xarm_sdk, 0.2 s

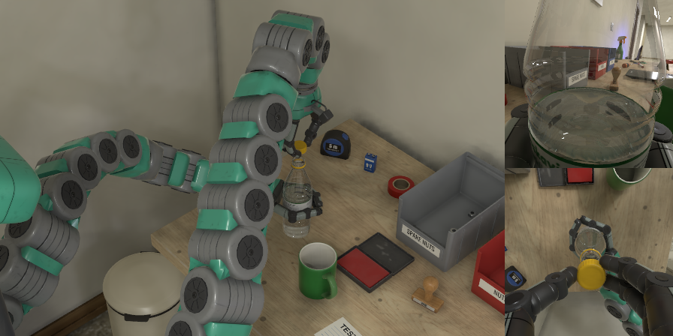R 655 -222 251, 0 0 -100, -91 42 0, 22, tips 0 -19 145, 12 19 146, -12 21 146. L 653 -264 84, 0 -100 -1, -100 0 0, 0, tips 0 8 142, 12 -5 142, -12 -6 143. Camera -618 -692 1362, 69 31 -65, 40 -92 -2
right.set_servo_cartesian([654.9, -222.4, 251.4, 180.0, 0.3, -114.8])
right.set_gripper_position(148)
right.move_thumb(0.0, -19.2, 144.5)
right.move_index(11.5, 19.0, 146.3)
right.move_middle(-11.5, 20.7, 146.2)
left.set_servo_cartesian([653.0, -263.6, 84.2, -165.4, -89.5, -104.6])
left.set_gripper_position(0)
left.move_thumb(0.0, 8.5, 141.8)
left.move_index(11.5, -5.5, 142.5)
left.move_middle(-11.5, -5.7, 142.8)

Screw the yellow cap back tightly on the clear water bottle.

right.set_servo_cartesian([654.7, -222.3, 256.4, 180.0, 0.1, -114.7])
right.set_gripper_position(45)
right.move_thumb(0.0, -3.1, 138.0)
right.move_index(11.5, 7.7, 142.9)
right.move_middle(-11.5, 5.6, 140.7)
left.set_servo_cartesian([653.0, -263.6, 81.4, -152.2, -89.7, -117.9])
left.move_thumb(0.0, -9.3, 132.7)
left.move_index(11.5, 1.8, 140.2)
left.move_middle(-11.5, 1.6, 140.3)
